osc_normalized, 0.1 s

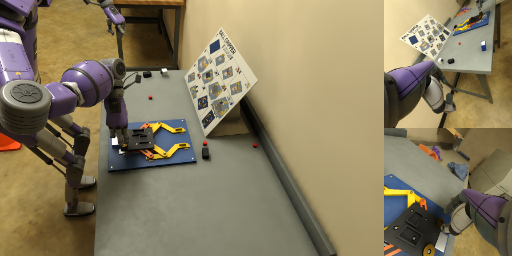R 341 -361 929, 0 0 -100, 2 -100 0, 28, tips 15 25 124, 24 68 125, 6 69 125, -10 40 66. L 326 311 957, -1 0 -100, -70 72 1, 17, tips 17 -25 107, 17 -69 108, 6 -44 74, -10 -40 66. Base. Camera 384 -973 1575, 22 68 -70, 97 -21 10

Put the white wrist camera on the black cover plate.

[0.000, 0.000, 0.000, 0.000, 0.000, 0.000, 0.41, 0.000, 0.000, 0.000, 0.000, 0.000, 0.000, 0.000, 0.000, 0.000, 0.000, 0.000, 0.000, 0.000, 0.000, 0.000, 0.000, 0.000, 0.000, 0.65, 0.000, 0.000, 0.000, 0.000, 0.000, 0.000, 0.000, 0.000, 0.000, 0.000, 0.000, 0.000, 0.000, -0.003, 0.000]
